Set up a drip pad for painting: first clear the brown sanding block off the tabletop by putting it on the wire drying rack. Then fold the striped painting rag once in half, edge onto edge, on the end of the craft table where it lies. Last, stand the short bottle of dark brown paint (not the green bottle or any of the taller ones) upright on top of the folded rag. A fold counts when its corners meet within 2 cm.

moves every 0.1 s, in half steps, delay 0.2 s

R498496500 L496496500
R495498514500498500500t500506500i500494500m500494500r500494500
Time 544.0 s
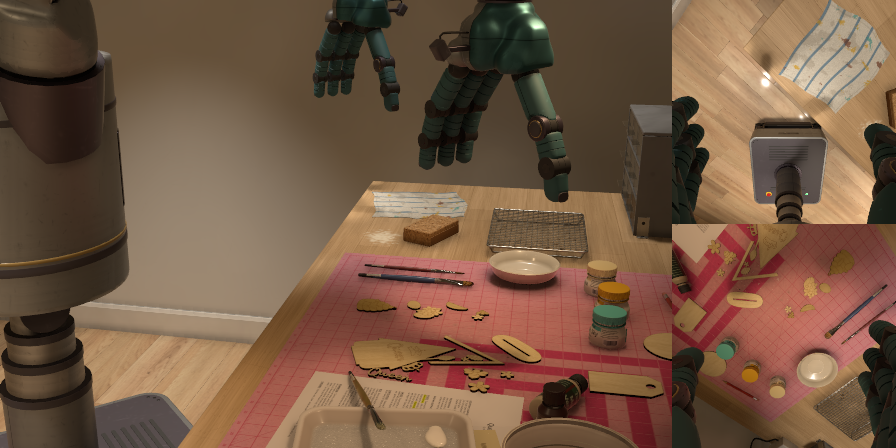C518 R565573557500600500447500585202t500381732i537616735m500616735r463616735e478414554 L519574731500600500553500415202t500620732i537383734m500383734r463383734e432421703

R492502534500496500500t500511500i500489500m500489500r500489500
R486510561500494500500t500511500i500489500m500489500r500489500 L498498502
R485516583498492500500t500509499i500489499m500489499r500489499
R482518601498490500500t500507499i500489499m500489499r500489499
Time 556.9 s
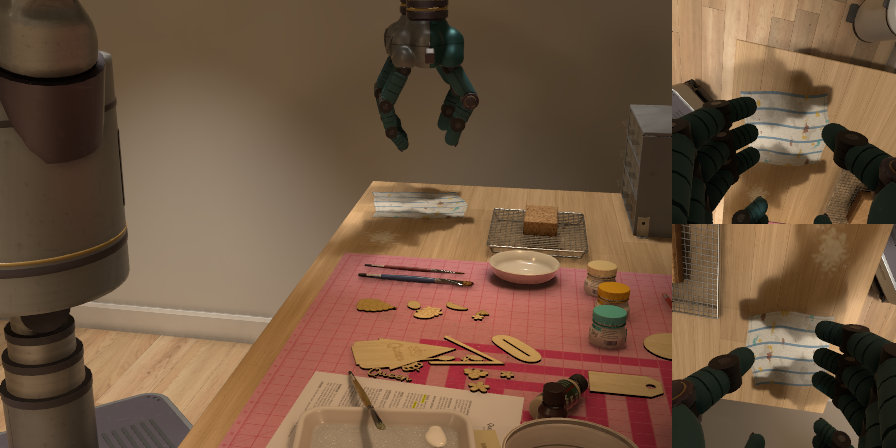C518 R550590694501600500400501504075t500447732i537550735m500550735r463551735e495437620 L551590735500600501600500497074t500560732i537458735m500458735r463458735e455459695

R498496500 Lt500488500i500513500m500513500r500513500
Lt500488500i500511500m500511500r500511500
Lt500488500i500506500m500506500r500506500
Lt500488500i500504500m500504500r500504500
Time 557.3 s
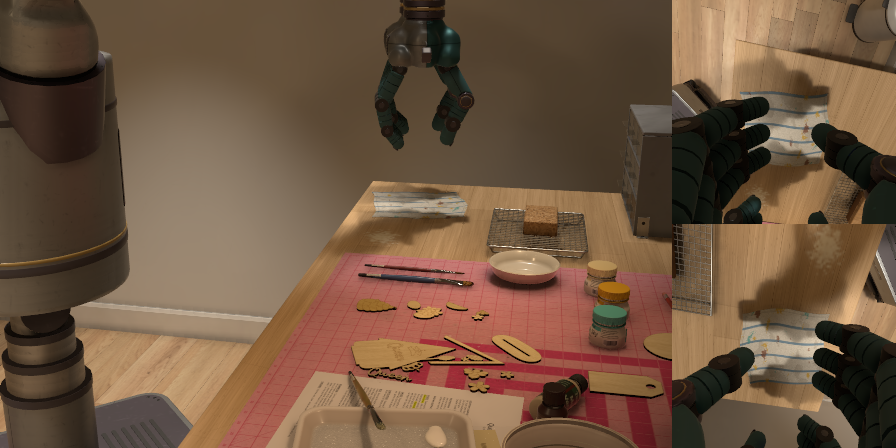C518 R549590695500600500400500503075t500447732i537550735m500550735r463551735e495438620 L551590736500600501600500497045t500547732i537473735m500473735r463473735e455459695

L496494500t500488500
L494494500t500488500
R498496502 L494494502t500499500
Lt500496498i500503499m500503499r500503499
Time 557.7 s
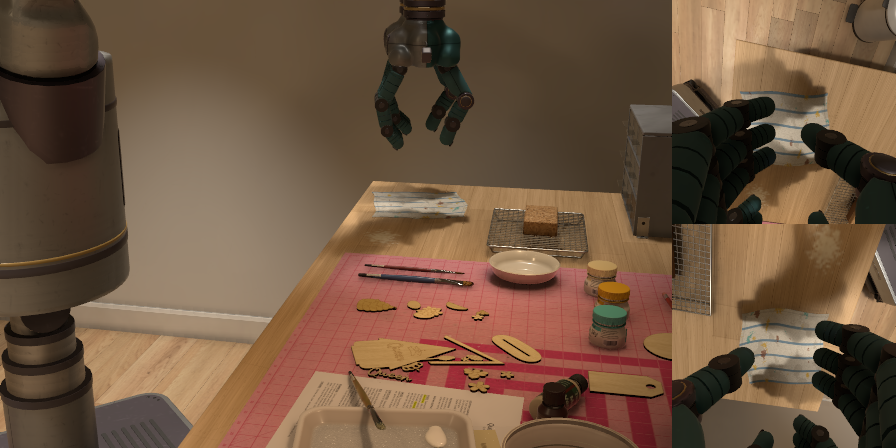C518 R549590695500600500400500503075t500447732i537550735m500550735r463551735e496438620 L550590735500600501600500497028t500533732i537477735m500477735r463477735e455458695

Lt500497500i500500499m500500499r500500499
R496496500 Lt500495500
Li500499500m500499500r500499500
R496502500t500504500i500496500m500496500r500496500 L496502500t500499500
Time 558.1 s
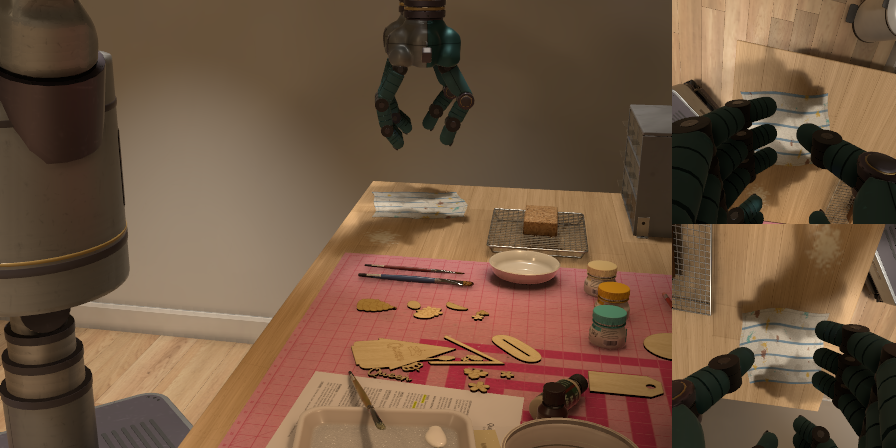C518 R549590695500600500400500503075t500447732i537550735m500550735r463551735e496438620 L550590736500600501600500497023t500529732i537478734m500478734r463478734e455458695

R494524498t500510500i500490500m500490500r500490500 L494522500t500496499i500502500m500502500r500502500
R490550495t500512500i500487500m500487500r500488500 L494550500498502500500t500498500i500500501m500500501r500500501
R488576493500502498500t500512500i500487500m500487500r500488500 L492578500t500496499i500501500m500501500r500501500
R488588491t500512500i500487500m500487500r500487500 L492588500t500499500i500499500m500499500r500499500
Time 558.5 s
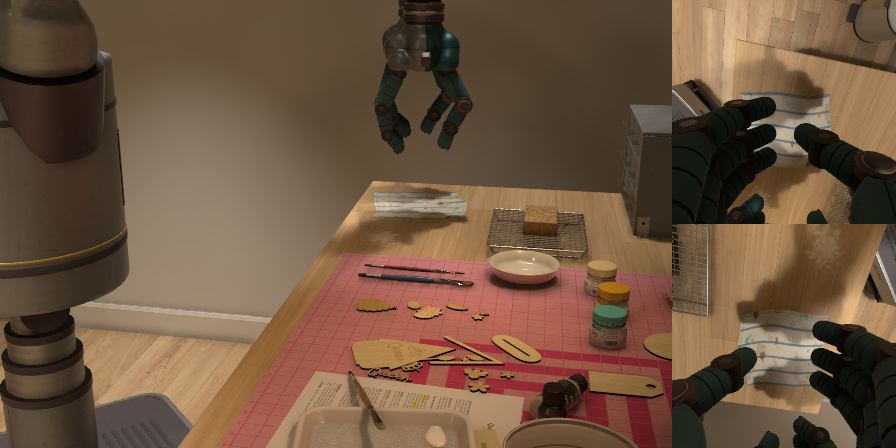C518 R548596694499600500400499503060t500454732i537542735m500542735r463543735e497441621 L550595735500600500600500496020t500526731i537478734m500478734r463478734e456462696

R487586489t500512500i500487500m500487500r500488500 L488588499500502498500
R488576491t500512500i500488500m500488500r500487500 L490578499t500500501i500499500m500499500r500499500
R490562495t500506500i500494500m500494500r500494500 L492564500
R494552498t500505500i500496500m500496500r500494500 L496554502500500498500
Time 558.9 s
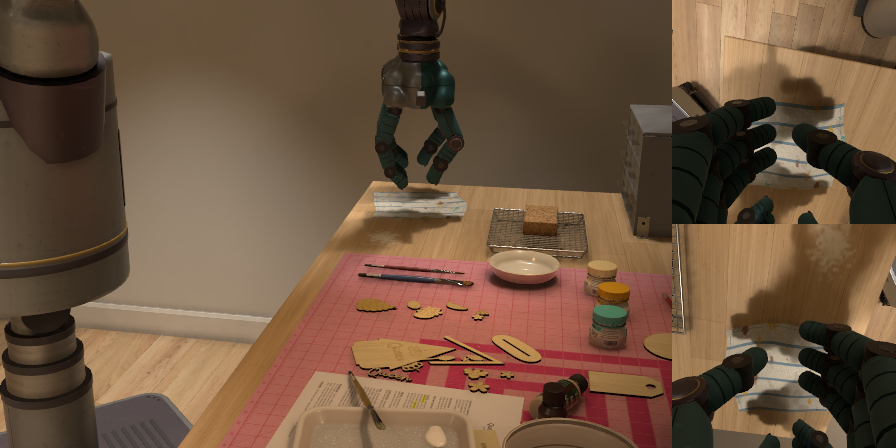C518 R546615692500600500400500504032t500468732i537527735m500527735r463529735e500450625 L548615735499600500600501495019t500525731i537478734m500478734r463478734e458473697

R498544502t500502499i500498499m500498499r500499499 L496546500
R498536502t500504499i500497499m500497499r500497499 L496536500
R496518500t500503500i500499500m500499500r500499500 L498518500
R496500500500502498500t500502500i500499500m500499500r500499500
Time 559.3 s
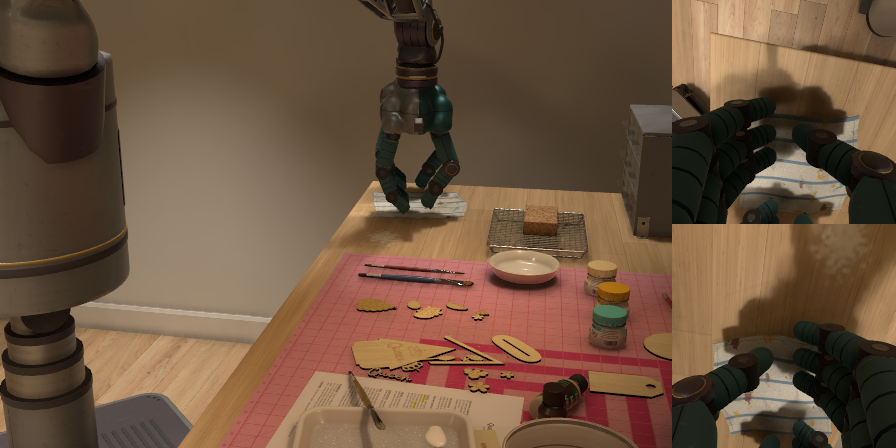C518 R546626692500600500400500504023t500472731i537523734m500523734r463524734e502458627 L548626735499600499600501495019t500525732i537478734m500478734r463478734e459482698

Rt500504498i500497499m500498499r500497499
R496496500500500500500t500500501i500501500m500501500r500499500
Ri500501500m500501500
Rt500499501m500501501r500501501
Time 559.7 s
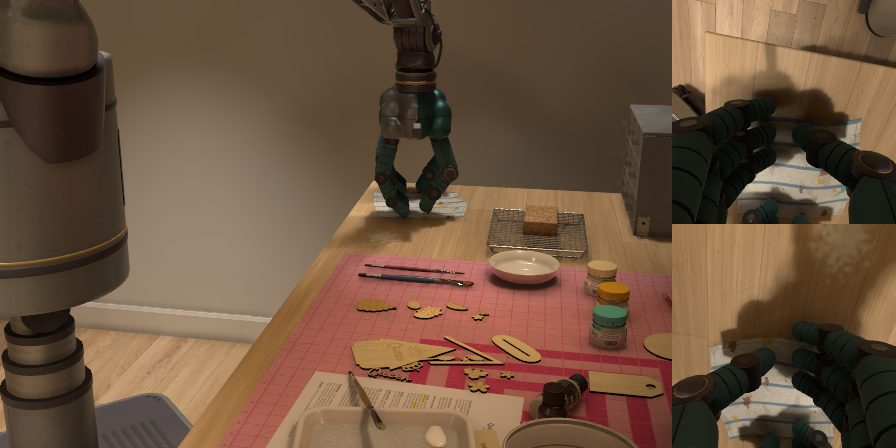C518 R546626692500600500400500505018t500476731i537521734m500522734r463522734e502458627 L548626735500600500600500495019t500525732i537478734m500478734r463478734e459482698

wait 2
L496498500
R498500502 L496500500
R498502502 L496502500
R498504500 L498504502
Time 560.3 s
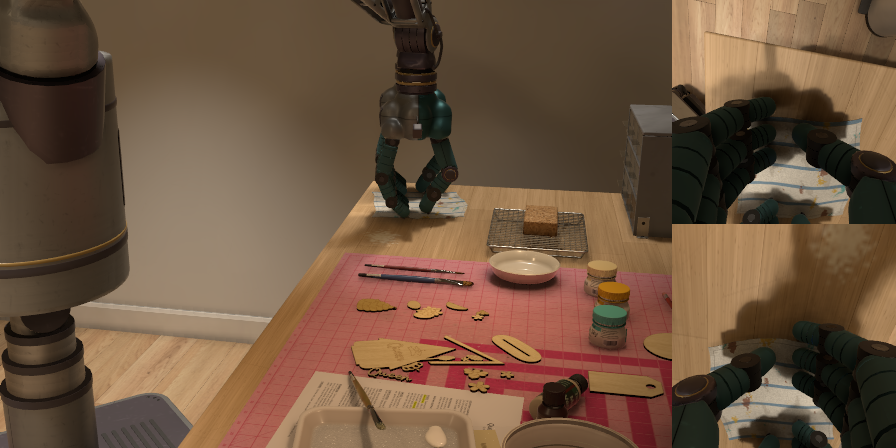C518 R546626692500600500400500505020t500475732i537523734m500523735r463523735e502458627 L548627735500600500600500495019t500525732i537478734m500478734r463478734e459482698

R498502500 L496504500
R498502500 Lt500501500
R498502500 L494504500t500502500
R498502500
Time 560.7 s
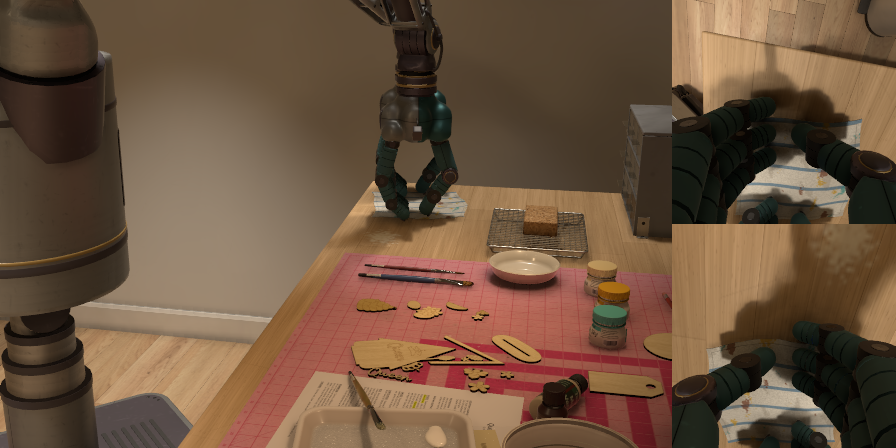C518 R546628692500600500400500505020t500475732i537523734m500523735r463523735e502459628 L549627735500600500600500495018t500524732i537478734m500478734r463478734e459482698

hold
R498504500 Lt500502501
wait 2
R498502500t500503501i500497501m500496500r500496500 Lt500498501i500503500m500503500r500503500
Rt500504500i500496500m500495500r500495500 Lt500497501i500504500m500504500r500504500
Rt500504500i500495500m500495500r500495500 Li500504500m500504500r500504500
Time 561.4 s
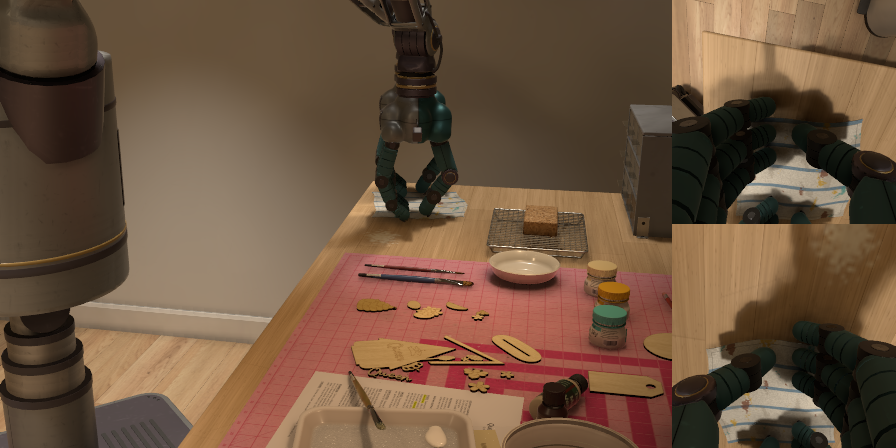C518 R546628692500600500400500505019t500475732i537523734m500522735r463522735e502459628 L549627735500600500600499495018t500525731i537478734m500478734r463478734e459482698

Rt500505500i500494500m500495500r500495500 Lt500496500i500505500m500505500r500505500
Ri500495500m500495500r500495500 Lt500495500i500505500m500504500r500504500
Rt500504500i500495500m500495500r500495500 L494504502m500504500r500505500
Rt500504500i500494500m500495500r500495500 Lt500496500i500505500m500505500r500505500
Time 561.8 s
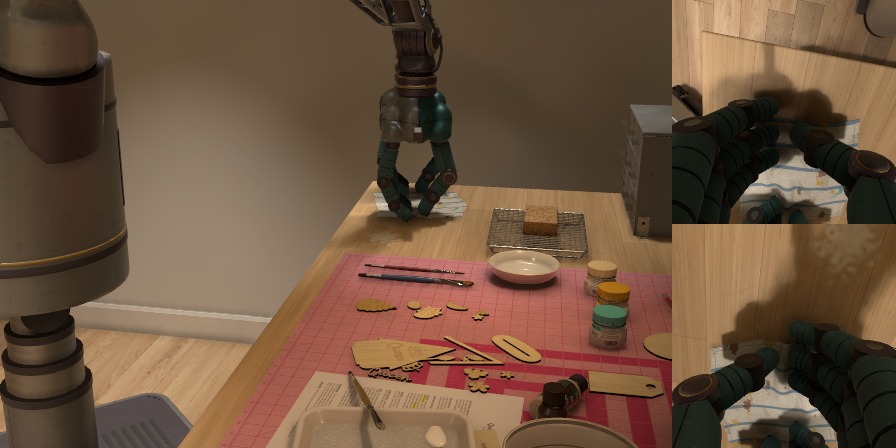C518 R546628692500600500400500505008t500480732i537516735m500516735r463516735e502459628 L549627735501600500600499495009t500520732i537483734m500483734r463483734e459482698

Rt500504500i500495500m500495500r500495500 Lt500496500i500505500r500505500
Rt500504501i500495500m500495500r500495500 Lt500496500i500505500m500505500r500505500
Rt500504501i500494500m500495500r500495500 Lt500496501i500505500m500505500r500505500
R496502500t500499500i500494500m500499500r500495500 L494504500t500497501i500505500m500505500r500505500
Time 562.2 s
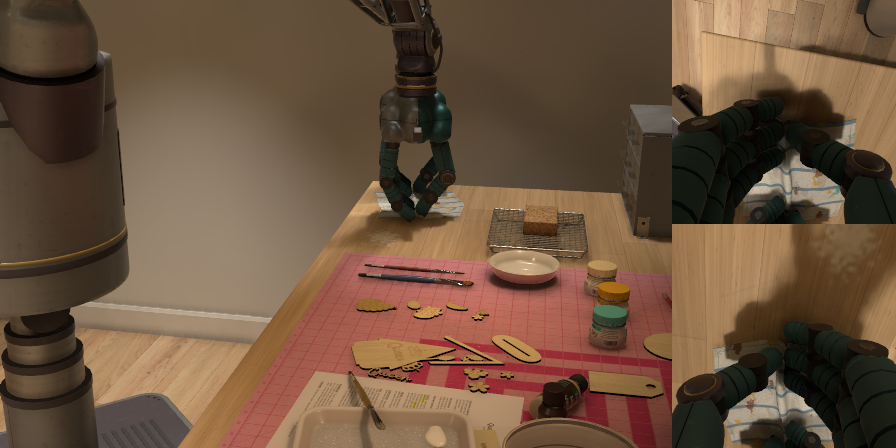C518 R546628692500600500400500505000t500484732i537510735m500512735r463510735e502459628 L549627735501600500600499495000t500516731i537489734m500488734r463489734e459482698

Rt500506498i500497499m500495498r500497499 Lt500501500i500505500m500506500r500505500
Rt500514494i500494497m500490496r500494497 Lt500498499i500501500m500502499r500501500
Rt500521491i500492496m500487495r500491496 Lt500491496i500504498m500506497r500504498
R496502500t500521491 Lt500483493i500506496m500508496r500507496
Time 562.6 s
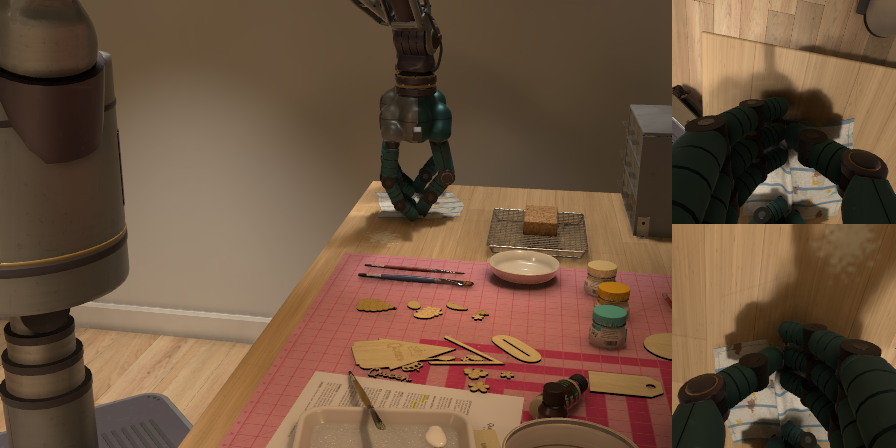C518 R546628692500600500400500505000t500484732i537505734m500512735r463505734e502459628 L549627735500600500600500495000t500515732i537494735m500491735r463494735e459482698

Rm500486495 Lt500480491i500508496m500511495r500509496
Ri500498499 Lt500482492r500506497
hold
hold
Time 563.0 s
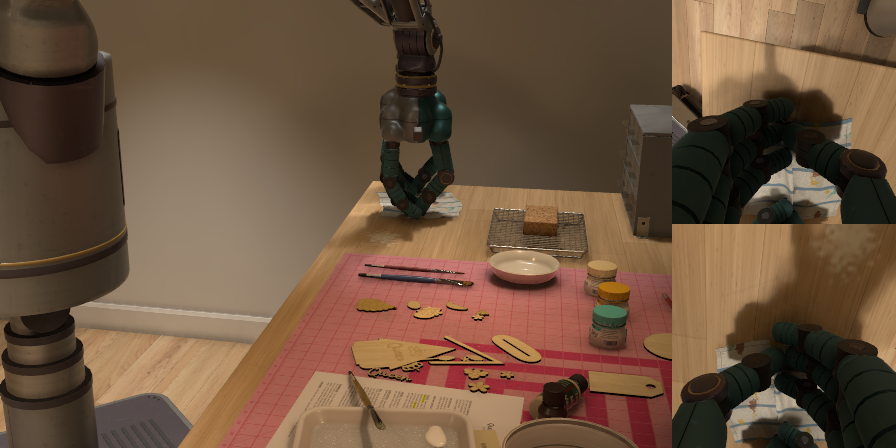C518 R546628692500600500400500505000t500488731i537498731m500513736r463499731e502459628 L549627735500600500600500495000t500511731i537501731m500489735r463501731e459483698

Rm500484494
R496500498 L492502502
R496498498 L492498502
R496494498 L494494502
R496490500t500517492i500499500r500498499 L496490500
R496490500 L496488500
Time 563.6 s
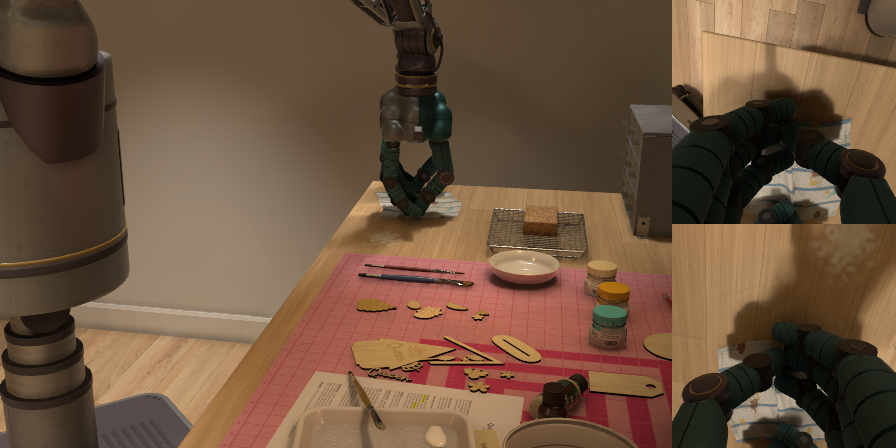C518 R546627692500600500400500505000t500489731i537498731m500514736r463499731e502459627 L548627735500600500600500495000t500510730i537502730m500488735r463502730e459482698

hold
Ri500499500m500481493
R498496500m500482493r500499500
hold
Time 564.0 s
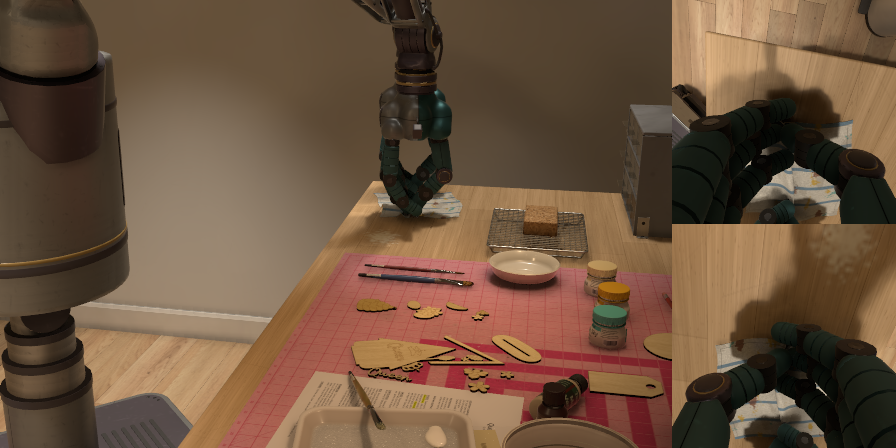C518 R546626692500600500400500505000t500495728i537497731m500515737r463497730e502458627 L548626735500600500600500495000t500510730i537502730m500488735r463502730e459481698

Rt500509495i500501500m500483493r500501500 Lt500487494i500499501m500512496r500498501
Rt500495500i500514503m500497497r500514503 Lt500501498i500487503m500500498r500486503
Rt500476503i500527504m500514500r500529504 Lt500513500i500476503m500486500r500476504
Rt500467503i500534503m500526500r500536503 Lt500522501i500469503m500477501r500469503
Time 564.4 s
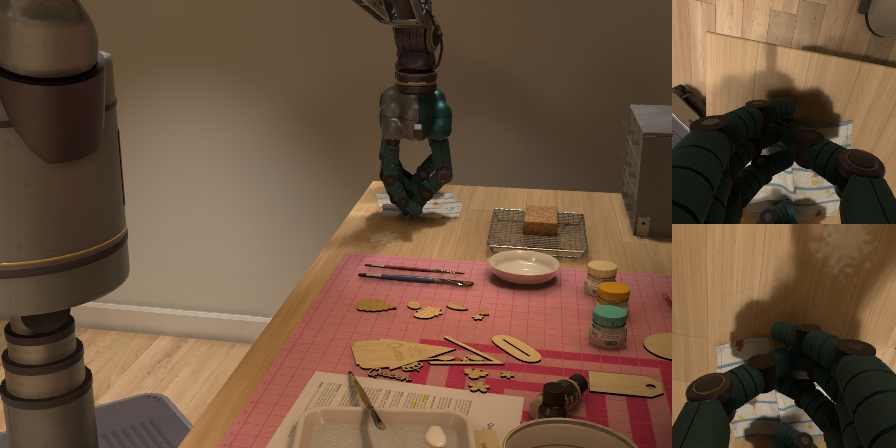C518 R546626692500600500400500505000t500494728i537499731m500516738r463499731e502458627 L548626735500600500600500495000t500510730i537499731m500487735r463499731e459481698

Rm500518498r500527502 Lt500524502m500481500r500477502
Rt500483501i500517500m500510497 Lt500520502i500483501m500487499r500483501
Lm500495499
Rr500502500
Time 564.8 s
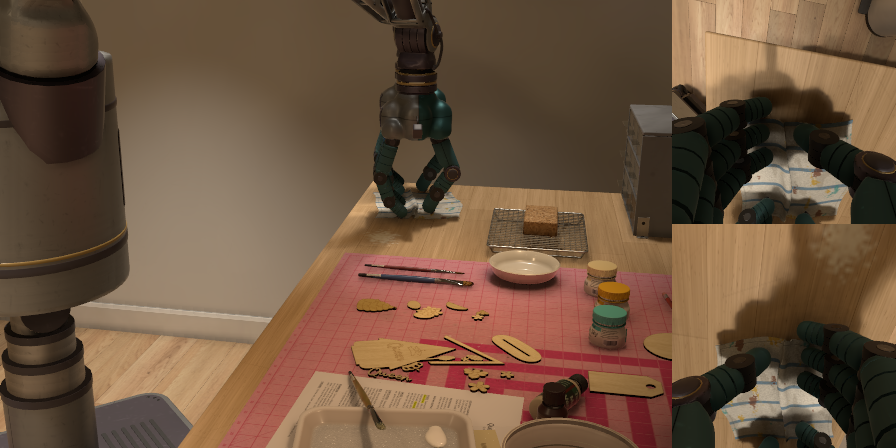C518 R546626692500600500400500505043t500464731i537532734m500535735r463534734e502458627 L548626735500600500600500495038t500533732i537469734m500467735r463469734e459481698

hold
hold
L496498500
R498500502 L496502500
R498504502 L498504500
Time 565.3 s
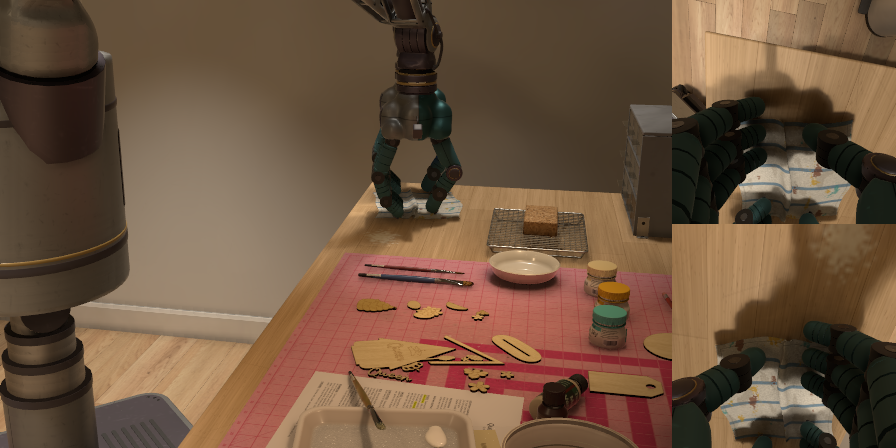C518 R546626692500600500400500505046t500462732i537536734m500536734r463535735e502458627 L548626735500600500600500495046t500539732i537465734m500464734r463464735e459481698

R498508500 L498506502
R498506500 L496504502
R498500500 L494504500
hold
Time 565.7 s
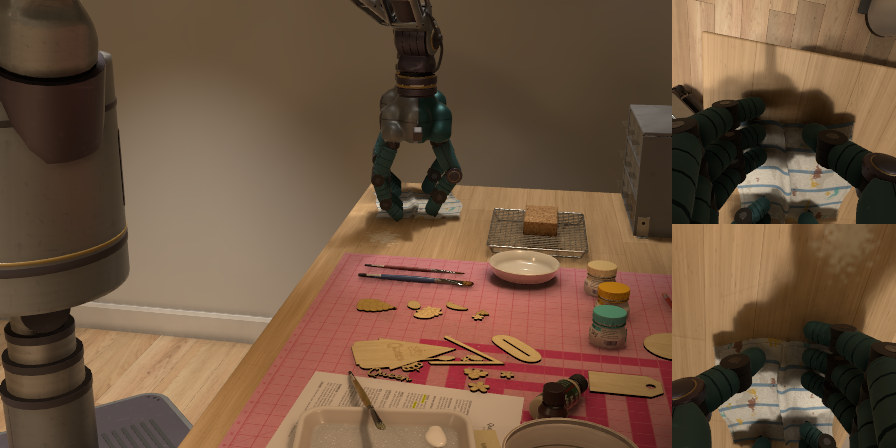C518 R546628692500600500400500505046t500462732i537536734m500536734r463535734e503459628 L549627735500600500600500495045t500538732i537465734m500464734r463464735e459482698

hold
Rt500504500i500497500m500496500r500496500 Lt500496500i500504500m500504500r500505500
Ri500496500 Lt500495500m500505500
R498502500m500496500r500496500 Li500505500r500505500
Rt500504500i500496500m500496500r500496500 Lt500495500i500505500m500505500r500505500
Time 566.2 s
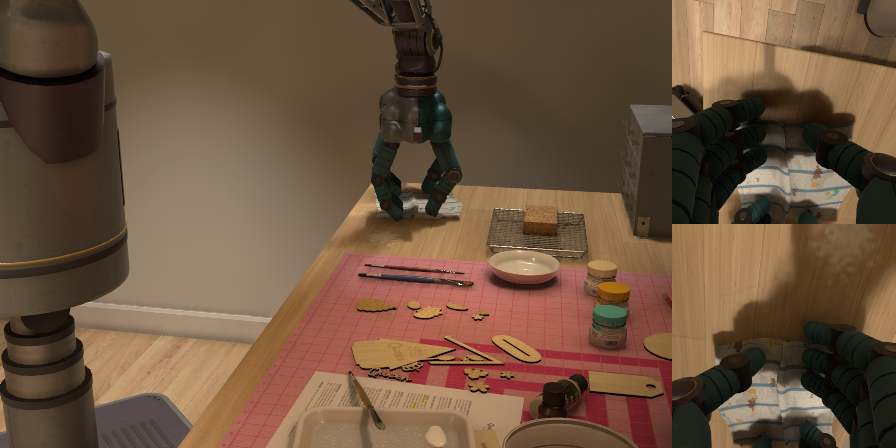C518 R546628692500600500400500505043t500463732i537535734m500534734r463534734e503459628 L549627735500600500600499495043t500537732i537466734m500466734r463466735e459482698

Rt500504500i500496500m500496500r500496500 Lt500496500m500504500r500505500
Rr500496500 Lt500496500i500505500m500504500r500505500
Rt500504501i500496501m500496501r500496501 L494504502t500496500i500505500m500504500r500505500
Ri500496501m500496501r500496501 Lt500496500m500504500r500505500
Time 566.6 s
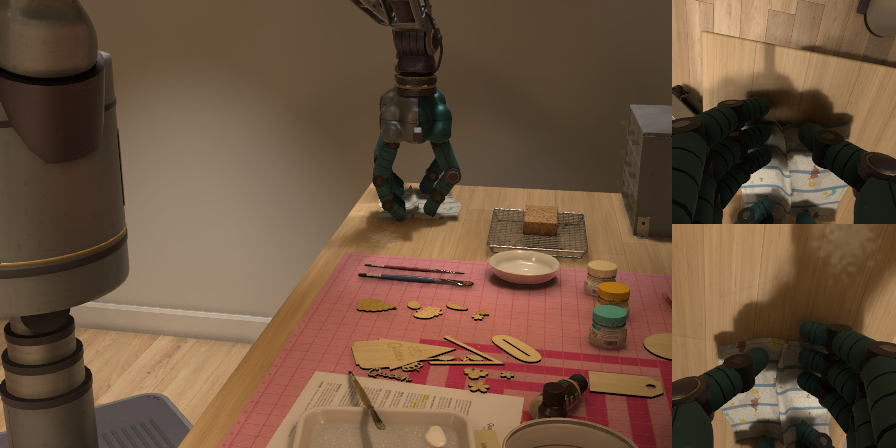C518 R546628692500600500400500505034t500467731i537530734m500529734r463529734e502459628 L549627735501600500600499495032t500532731i537472734m500472734r463472735e459482698

Rt500504500i500496500r500496500 Lt500496500i500505500m500504500r500505500
Rt500505500i500494500m500495500r500495500 Lt500496500i500505500m500504500r500505500
Rt500505500i500494500m500495500r500495500 L494504500m500504500r500505500
Rt500505500i500495500m500495500r500495500 Lt500497501i500505500m500504501r500505500
